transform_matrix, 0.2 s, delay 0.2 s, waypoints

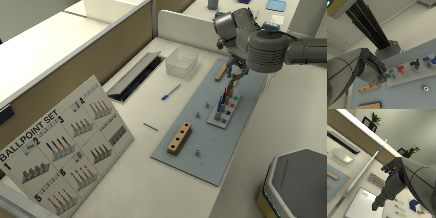R 604 -319 416, 0 0 -100, 100 0 0, 104, tips 9 -10 133, 25 112 135, 7 113 135, -11 113 131. L 571 116 136, 16 4 -99, 96 21 16, 12, tips 16 -35 135, 26 -62 135, 6 -65 135, -11 -46 62. Base. Camera 394 1125 865, 33 -65 -69, -89 -46 1
right matrix: -0.001 1.000 -0.002 0.604 1.000 0.001 0.001 -0.319 0.001 -0.002 -1.000 0.416; gripper: 0.104; thumb: 0.009 -0.010 0.133; index: 0.025 0.112 0.135; middle: 0.007 0.113 0.135; ring: -0.011 0.113 0.131
left matrix: -0.214 0.964 0.155 0.571 0.977 0.210 0.044 0.116 0.010 0.161 -0.987 0.136; gripper: 0.012; thumb: 0.016 -0.035 0.135; index: 0.026 -0.062 0.135; middle: 0.006 -0.065 0.135; ring: -0.011 -0.046 0.062
base: 0.000 0.000 0.000

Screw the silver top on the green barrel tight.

right matrix: -0.001 1.000 -0.001 0.604 1.000 0.001 0.001 -0.320 0.001 -0.001 -1.000 0.417
left matrix: -0.671 0.732 0.115 0.571 0.741 0.663 0.107 0.115 0.002 0.157 -0.988 0.138; gripper: 0.022; thumb: 0.015 -0.031 0.135; index: 0.026 -0.068 0.135; middle: 0.007 -0.070 0.135; ring: -0.011 -0.043 0.069
base: 0.000 0.000 -0.001
